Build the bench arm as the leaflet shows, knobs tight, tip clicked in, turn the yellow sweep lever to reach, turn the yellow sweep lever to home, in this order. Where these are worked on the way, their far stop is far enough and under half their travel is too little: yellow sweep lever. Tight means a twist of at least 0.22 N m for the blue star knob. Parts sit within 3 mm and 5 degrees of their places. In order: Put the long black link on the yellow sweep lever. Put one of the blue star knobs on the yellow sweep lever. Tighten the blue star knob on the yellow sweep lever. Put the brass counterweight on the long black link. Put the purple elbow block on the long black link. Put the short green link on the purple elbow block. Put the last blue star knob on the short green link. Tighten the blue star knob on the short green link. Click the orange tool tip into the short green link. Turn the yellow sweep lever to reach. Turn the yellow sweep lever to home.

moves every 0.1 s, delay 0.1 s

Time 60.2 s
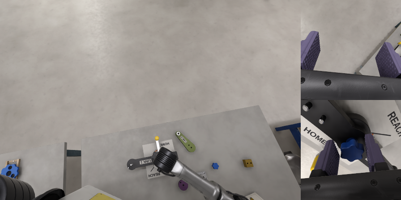C568 R513690247500600500465500406044e580652201 L406529308545563564570520431094e342545226 E520569

R500488499
R502477499500500500519
R510476500500499500500
R522483499500497499500
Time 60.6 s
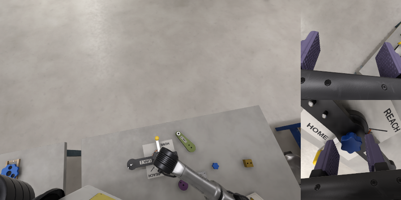C568 R514683247500600500466500406044e581651201 L406529308545563564570520431094e342545226 E520569

R539494498500491499500
R554504497500485499500
R562511497499477499500e558463486
R563514496499470499500e556458487
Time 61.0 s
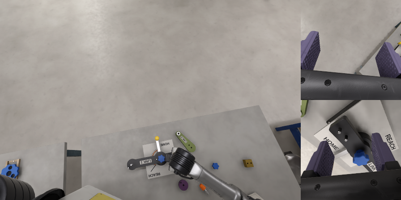C568 R534683245501600500486500401063e599641197 L406529308545563564570520431094e342545226 E520569

R563516497500466499500e550456486
R564517497500465499500e544456484
R564516497501465499500e537457484
R563516497501464499500e531459484
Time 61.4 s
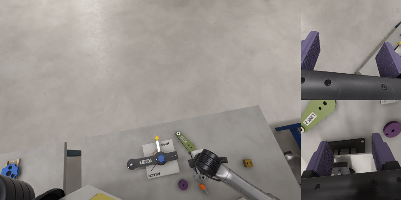C568 R561690244503600501536500407063e618623191 L406529308545562564570520431094e342545226 E520569

R562516496501464498500e525463485
R562516497501464498500e520466487
R563516497501464499500
R563516497501465499500
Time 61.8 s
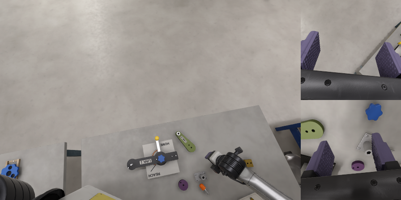C568 R587697242503600504577500437063e627608185 L406529308545563564570520431094e342545226 E520569

R563516497501465499500
R562516497502464499500
R562515497502465500500
R561515496501468500500
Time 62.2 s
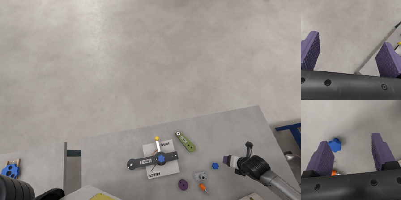C568 R613704241501600507598500482063e630601182 L406529308545563564570520431094e342545226 E520569

R560515497501474500500
R557515498501482500500
R545512498501490499500e500502509
R531508498501495499500
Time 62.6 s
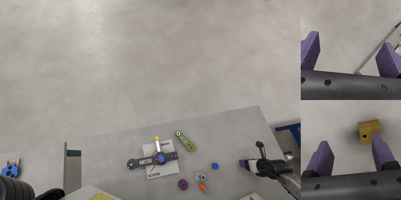C568 R636710240499600508600500509063e630600185 L406529308545563564570520431094e342545226 E520569

R516503499
hold
hold
hold
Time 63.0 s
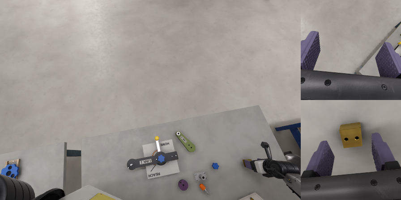C568 R641711239499600509599500511063e630601186 L406529308545563564570520431094e342545226 E520569

R500514500500502500500
R500526500500503500472
R499530500
R500523500500501500500
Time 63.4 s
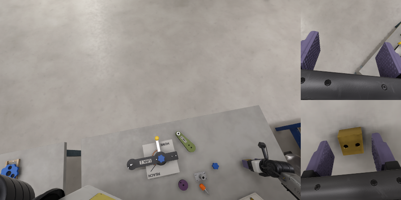C568 R640719239499600509600500509063e628607189 L406529308545563564570520431094e342545226 E520569

R501513500
hold
hold
R501500499500500500485
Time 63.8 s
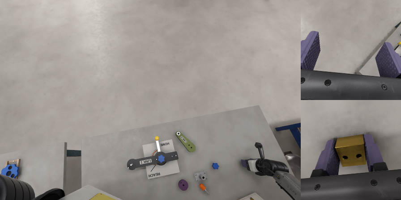C568 R641722239499600509600500508037e626610191 L406529308545563564570520431094e342545226 E520569

R500500500
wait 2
R500489500
R499477500
R493463501
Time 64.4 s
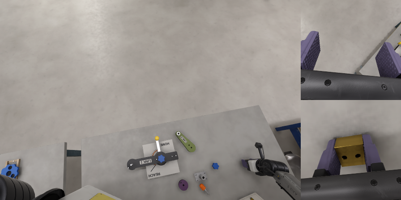C568 R640720239499600509600500508038e628606189 L406529308545563564570520431094e342545226 E520569

R482454502
R466455504500499500500
R453460505
R444468506500498501500
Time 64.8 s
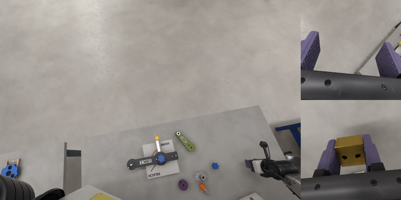C568 R630702240500600509600499509038e632595181 L406529308545562564570520431094e342545226 E520569

R441474506
R439480506500498500500
R438484506499498500500e498508510
R437487506499498501500e496514516
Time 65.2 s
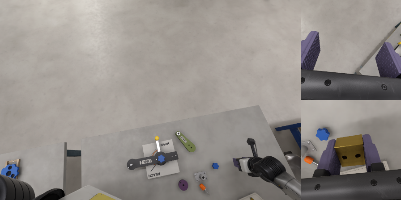C568 R606692243500600509599499511038e632595182 L406529308545563564570520431094e342545226 E520569

R437488507500498501500e494519518
R437490505500498500500e491525521
R436491505500498500500e488528525
R436493506500498500500
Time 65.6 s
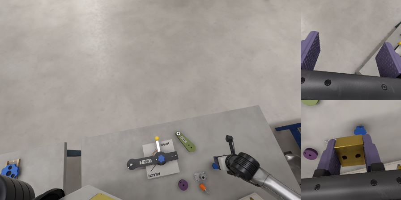C568 R579688245499600509599500514038e629605190 L406529308545563564570520431094e342545226 E520569

R436493506500498501500
R436493506500498501500
R437494506500498500500
R439495506e467535536
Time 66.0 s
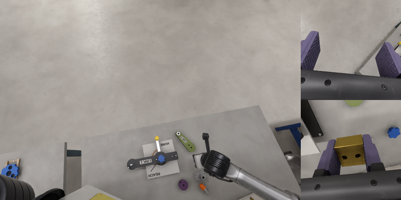C568 R553685248498600509599500517038e618621203 L406529308545563564570520431094e342545226 E520569

R442494505500499500500e465531535
R456494505e470523527
R469497503
R485498501
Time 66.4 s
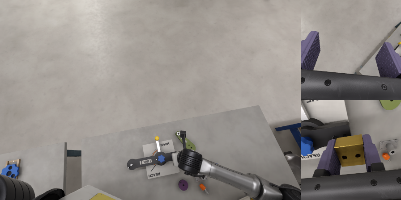C568 R531683250499600509598500518038e606631215 L406529308545563564570520431094e342545226 E520569

R495499500
R500499500
hold
R500500500
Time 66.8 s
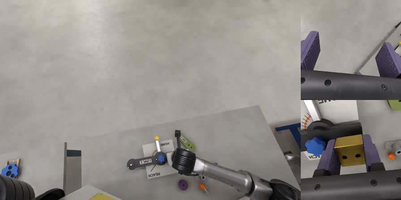C568 R529683250499600508598500518038e605632216 L406529308545563564570520431094e342545226 E520569

R500503500
R501507499
R501508500500500501500
R501507500
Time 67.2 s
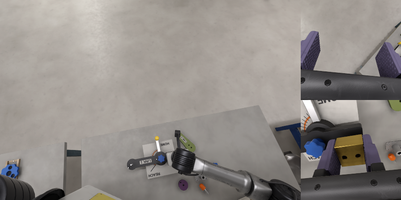C568 R529685250499600508598500518038e605632215 L406529308545563564570520431094e342545226 E520569

R500507500
R500508500
R500505500
hold
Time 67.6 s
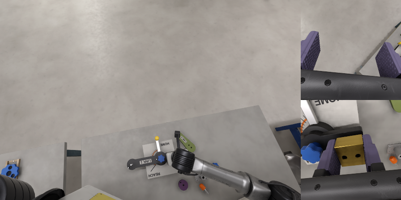C568 R529689250498600508598501518038e604633214 L406529308545563564570520431094e342545226 E520569

R500499500
hold
R500500500
R500503500
R500506500
